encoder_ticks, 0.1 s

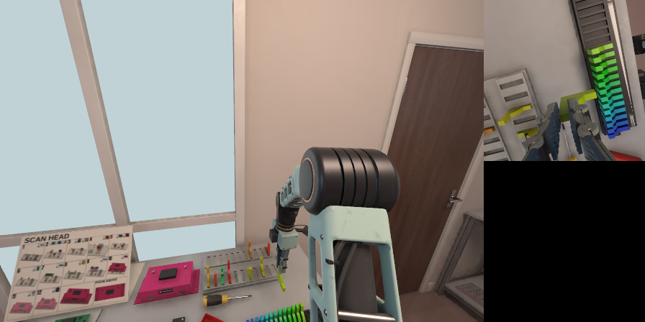R joints 19 22 3 109 -1 50 75, 466 -127 190, 0 0 -100, -100 1 0, 13. Torso joints 452. Base. Camera 11 117 756, 94 -18 -28, -19 -98 0
2261,2293,2081,3283,2036,2615,2905,13,452,0,0,2048

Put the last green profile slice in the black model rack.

2309,2266,2066,3329,2040,2600,2841,9,452,0,0,2048
